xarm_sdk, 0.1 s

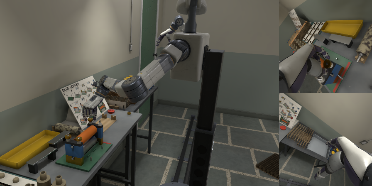R 340 -422 515, 0 0 -100, 100 0 0, 96, tips 15 -12 123, 21 106 124, 4 106 125, -13 107 122, -28 104 102. L 478 424 162, 0 0 -100, -42 -91 0, 12, tips 2 -29 125, 27 -67 126, 6 -44 70, -10 -42 62, -22 -40 57. Base. Camera -241 1412 701, 37 -88 -30, -91 -40 4
right.set_servo_cartesian([340.2, -422.5, 515.2, -180.0, 0.0, 90.0])
right.set_gripper_position(850)
right.move_thumb(15.0, -12.0, 123.1)
right.move_index(21.1, 105.7, 124.2)
right.move_middle(4.0, 106.2, 125.3)
right.move_ring(-12.5, 106.7, 121.6)
right.move_little(-28.1, 104.4, 102.2)
left.set_servo_cartesian([477.9, 424.4, 162.5, 179.7, 0.1, -24.6])
left.set_gripper_position(103)
left.move_thumb(2.3, -29.1, 124.5)
left.move_index(27.4, -67.1, 125.8)
left.move_middle(6.3, -44.4, 69.9)
left.move_ring(-9.6, -42.0, 61.8)
left.move_little(-21.5, -40.4, 56.6)
base.move(0.0, 0.0, 0.0)

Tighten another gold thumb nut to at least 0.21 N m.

right.set_servo_cartesian([340.2, -422.5, 515.3, -180.0, 0.0, 90.0])
left.set_servo_cartesian([477.9, 424.5, 162.8, 179.7, 0.0, -24.6])
left.set_gripper_position(154)
left.move_thumb(14.9, -25.6, 124.0)
left.move_index(15.2, -69.6, 125.3)
left.move_middle(6.2, -44.5, 69.6)
left.move_ring(-9.6, -42.0, 61.9)
left.move_little(-21.3, -40.4, 56.6)
